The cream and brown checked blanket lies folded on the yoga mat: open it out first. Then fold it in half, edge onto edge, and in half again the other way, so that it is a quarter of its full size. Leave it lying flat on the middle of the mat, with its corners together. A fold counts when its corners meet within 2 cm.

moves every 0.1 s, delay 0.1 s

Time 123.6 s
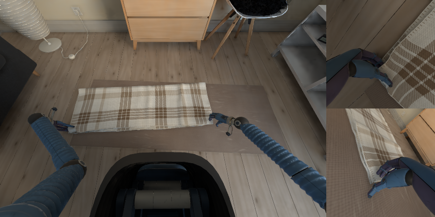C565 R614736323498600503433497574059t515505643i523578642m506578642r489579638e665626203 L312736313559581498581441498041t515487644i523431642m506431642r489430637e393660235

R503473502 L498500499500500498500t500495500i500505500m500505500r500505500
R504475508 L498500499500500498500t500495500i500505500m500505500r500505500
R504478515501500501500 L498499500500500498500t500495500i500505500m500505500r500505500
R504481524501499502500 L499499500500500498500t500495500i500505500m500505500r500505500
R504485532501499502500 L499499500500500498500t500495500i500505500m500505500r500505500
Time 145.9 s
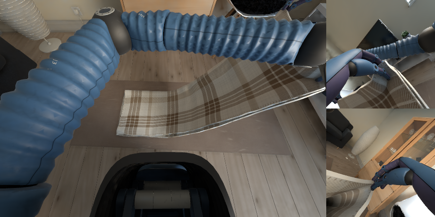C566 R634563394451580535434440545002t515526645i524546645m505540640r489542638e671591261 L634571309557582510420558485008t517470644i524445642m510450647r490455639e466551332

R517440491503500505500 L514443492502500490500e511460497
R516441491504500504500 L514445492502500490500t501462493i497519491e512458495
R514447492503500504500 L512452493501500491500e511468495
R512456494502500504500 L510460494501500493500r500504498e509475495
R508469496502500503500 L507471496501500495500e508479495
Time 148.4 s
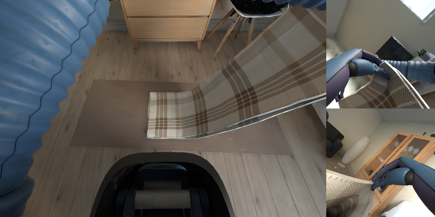C566 R645524389442571540442430541002t515526645i525546645m505540640r489542638e673577268 L645534305573567513434574488007t517469644i524445643m510449647r489455639e472518328

R500508498500499499500 L499508497500500500500
R500521497498499497500 L500520496500500501500
R500537496496499494500 L502534496500500503500e509522501
R501545495496498492500 L503543496500500504500e509525501
R502552493495498492500 L503550494499500504500e512530500
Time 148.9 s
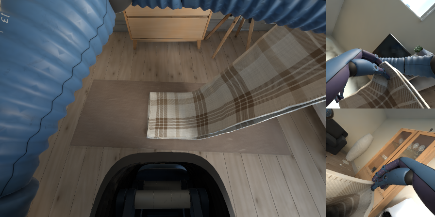C566 R646537388447576537437435542002t515526645i524546644m505540640r489542638e673580264 L646546304570570513431572488007t517469644i524445643m510449647r489455639e474524329

R501558494494498491500 L502555494499500505500e511533500
R500558494494497491500 L503555494499500505500e512534499
R500558493494497491500 L502556494499500505500e511548498
R497559494494498491500 L500557494499500505500e508563496
R492558494494499490500 L497555494499500505500e503569494
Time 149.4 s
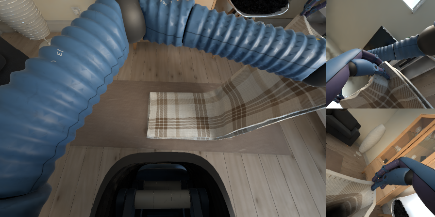C566 R647570385458587526426451545002t514526645i524545644m505540640r489542638e676586255 L647578301564576512425565486008t517470644i524445642m510449647r489456638e478542329

R483556495494499490500 L489554495499500505500e496569493
R474553496495499491500 L481552496499500506500e487567492
R463547497495500492500 L471547497499500505500e478562491
R455541498495501493500 L463542497500500505500e470549493
R448533499496501494500 L455536498500500504500e461544494
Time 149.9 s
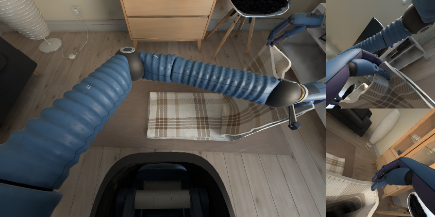C566 R635600382473595516419468549002t513526645i524545644m505540640r489542638e675592249 L637606299556582510419557485008t517470644i524445642m510450647r489456638e472578326

R444528500497501494500 L451531499499500504500e456532496
R441523500497502495500 L447526500499500504500e452518500
R440520501498502496500 L445521501e450507502
R440522500497502496500 L445521501499501503500e449505501
R440522501497502496500 L445521501499501504500e449503499
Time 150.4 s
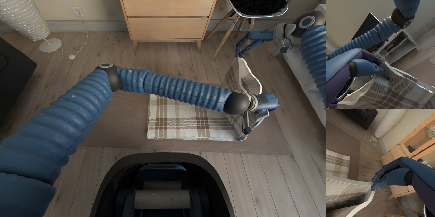C566 R605616383483598511418479553001t513526645i524544644m505540640r489542638e670599254 L610623300552585510417553484008t517470644i524445642m510450647r489457638e447594324

R440519501498502496500 L445520501499500504500e449501498
R440520501498502496500 L445520501499500503500e448500496
R440522501497502495500 L445521500499500503500e448499493
R441522501497502495500 L445520501500500503500e448497491
R441523500498502496500 L446522501500501503500
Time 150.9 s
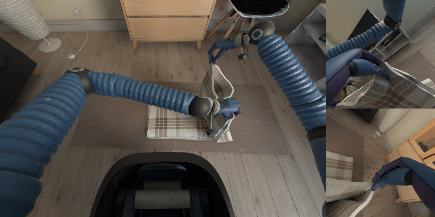C566 R574629383491599505419490557001t513526645i524544644m505540640r489542638e659608266 L581635300547588509414548484008t517471644i524445642m510450646r489457638e419596321

R443526500498502496500 L446526500499501503500
R444529501498502496500 L448527501499501503500
R446531501498502496500 L449529501e453497482
R448535500498503497500 L451532501e455499479
R450537500498503497500 L453535500500501501500e458501477
